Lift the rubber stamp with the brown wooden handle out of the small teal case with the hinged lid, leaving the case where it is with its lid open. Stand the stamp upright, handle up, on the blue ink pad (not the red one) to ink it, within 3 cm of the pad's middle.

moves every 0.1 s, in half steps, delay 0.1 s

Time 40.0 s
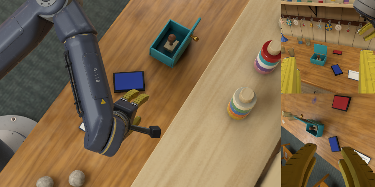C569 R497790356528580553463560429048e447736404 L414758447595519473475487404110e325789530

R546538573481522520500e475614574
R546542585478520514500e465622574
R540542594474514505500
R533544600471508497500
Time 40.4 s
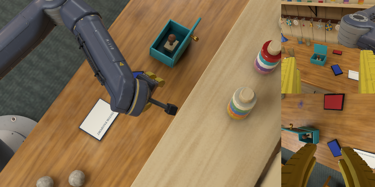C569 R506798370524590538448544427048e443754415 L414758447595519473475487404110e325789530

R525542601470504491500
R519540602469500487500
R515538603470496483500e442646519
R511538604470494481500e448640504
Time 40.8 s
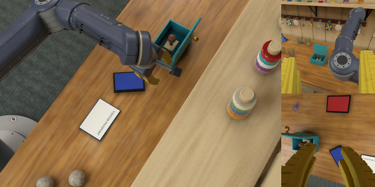C569 R511806392529594516448529420048e431785426 L414758447595519473475487404110e325789530

R509540604470492479500
R507540604470490479500
R506540601472488481500e472600471
R506544599472486481500e491600453
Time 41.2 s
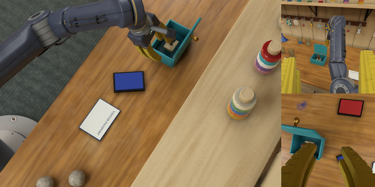C569 R512816416542590494457515411048e420816424 L414758447595519473475487404110e325789530

R507552594475488486500e502578455
R510556590478492492500
R516554576485496497500
R521552559492500499500
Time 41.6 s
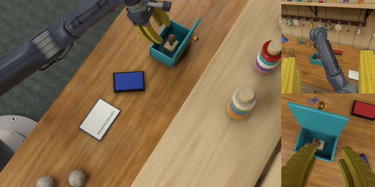C569 R514828435548586481462501407048e421826418 L414758447595519473475487404110e325789530

R522548541
R522542520
R516528507502498500500
hold
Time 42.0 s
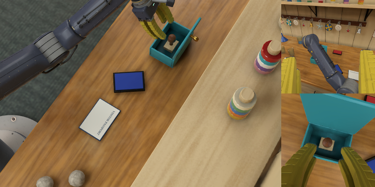C569 R518838441547586480461499408048e423827415 L414758447595519473475487404110e325789530

hold
hold
hold
hold
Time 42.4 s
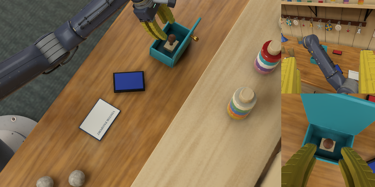C569 R518837441547586480462500408048e424827415 L414758447595519473475487404110e325789530

R513518496
R525538491
R530548486
R526544489
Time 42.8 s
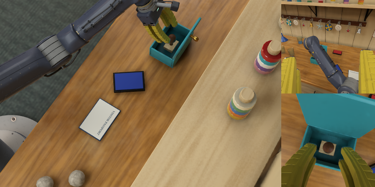C569 R522844440547586480462500408048e426828412 L414758447594519473475487404110e325789530

R523536492
R517528493
R508516497
hold
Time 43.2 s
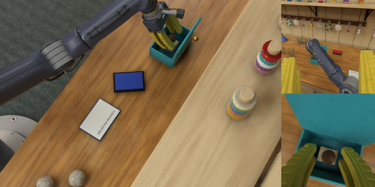C569 R526850438547586480462500408048e428830409 L414758447595519473475487404110e325789530

hold
hold
R500500500500500500461
hold
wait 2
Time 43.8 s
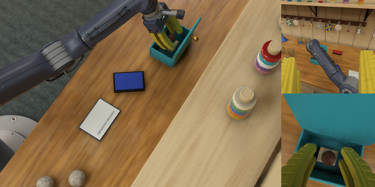C569 R526850438547586480462500408046e428830409 L414758447595519473475487404110e325789530

hold
hold
hold
hold
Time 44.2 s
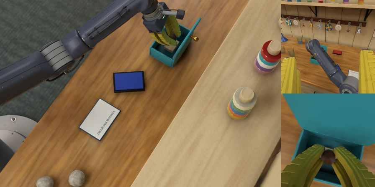C569 R526850438547586480462500408016e428830409 L414758447595519473475487404110e325789530

hold
hold
R500480500500500500504
R498456502
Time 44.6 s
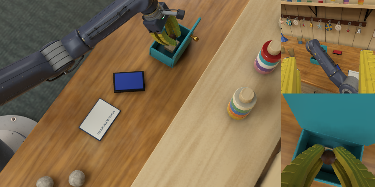C569 R526849438547586480462500408015e428829410 L414758447595519473475487404110e325789530

R494428503
R490414502e509466517
R477410486
R461420466498498500500
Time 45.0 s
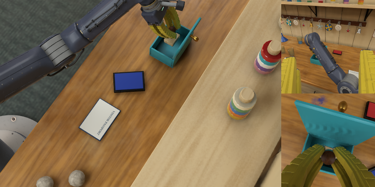C569 R523832437548586481462500407015e429824413 L414758447594519473475487404110e325789530

R441454446498490500500
R430488429498480500500
R424514420498472500500
R424524418496466503500e437568487
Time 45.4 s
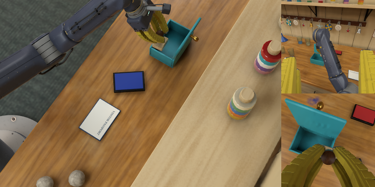C569 R509827424551585489476502403015e415832416 L414758447594519473475487404110e325789530

R427532422496466503500e449566475
R434538427498466502500e459566463
R442542438498472502500e471566452
R454544448498478502500e475558452
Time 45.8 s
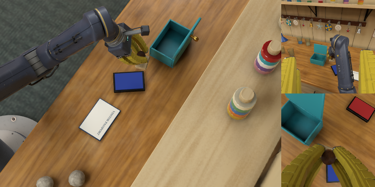C569 R495834409552585500499501400015e407847408 L414758447594519473475487404110e325789530

R467542463498488502500e475544464
R475536476
R487522486498498500500
R497508494
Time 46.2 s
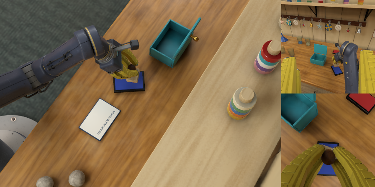C569 R490841403552585502505500400015e402855402 L414758447594519473475487404110e325789530

hold
hold
R490518500500512500500
R484534501500522500500e487532464
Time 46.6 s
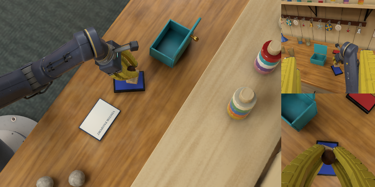C569 R489842403552586501502500400015e401856401 L414758447594519473475487404110e325789530

R486538501500520500500e492536455
R494530499e497526464
R496518501502502502500
hold
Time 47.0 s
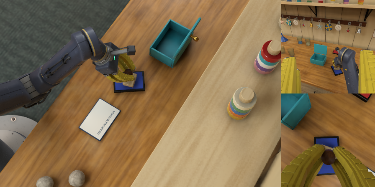C569 R487848403552586496493500400015e400861394 L414758447594519473475487404110e325789530

hold
hold
R500500500
hold
hold
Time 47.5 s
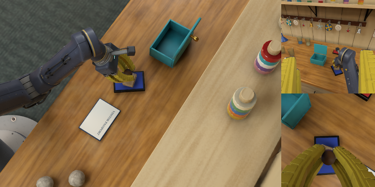C569 R487848403551586497493500400015e400861394 L414758447595519473475487404110e325789530

hold
R500500500500500500537
hold
hold
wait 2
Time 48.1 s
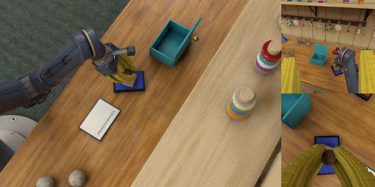C569 R487848403551586497493500400017e400861394 L414758447595519473475487404110e325789530

hold
hold
hold
R502492500
